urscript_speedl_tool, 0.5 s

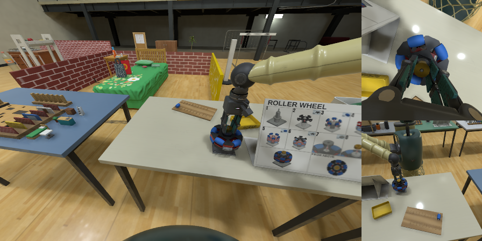R 221 358 429, 1 100 0, -100 1 5, 31. Base. Camera 493, 0 60 80, 100 0 0

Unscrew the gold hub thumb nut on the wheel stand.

speedl(in_tool([0.000, 0.000, 0.000, 0.01, 0.01, -1.99]), a=5)
rq_move(201)
set_base([0.000, 0.000, 0.000])
